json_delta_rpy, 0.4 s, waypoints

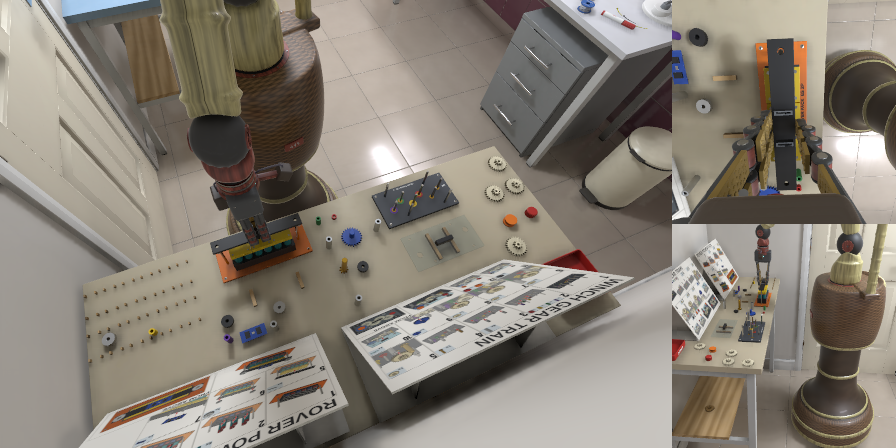R 442 -230 116, 0 0 -100, -98 21 0, 27. Base. Camera 812 -298 774, -38 29 -88, 57 82 2

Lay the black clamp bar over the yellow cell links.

{"arm": {"position": {"x": -0.1, "y": 0.4, "z": -7.5}, "rotation": {"roll": 0.0, "pitch": -0.1, "yaw": 0.0}, "grip": 0.00}}
